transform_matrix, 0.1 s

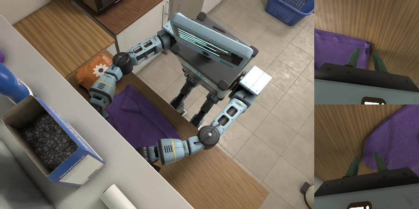R 678 -234 948, 4 0 -100, -100 9 -4, 44. L 652 94 946, 0 0 -100, 99 -11 0, 40. Base. Camera 739 241 2134, -29 -26 -92, -69 72 2
right matrix: -0.089 -0.995 0.044 0.678 -0.996 0.089 -0.001 -0.234 -0.003 -0.044 -0.999 0.948; gripper: 0.044
left matrix: 0.110 0.994 -0.003 0.652 0.994 -0.110 -0.003 0.094 -0.003 -0.003 -1.000 0.946; gripper: 0.040
base: 0.000 0.000 0.000

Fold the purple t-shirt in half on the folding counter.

right matrix: -0.090 -0.995 0.053 0.681 -0.996 0.090 -0.002 -0.234 -0.003 -0.053 -0.999 0.947
left matrix: 0.110 0.994 -0.001 0.653 0.994 -0.110 -0.002 0.093 -0.003 -0.001 -1.000 0.946
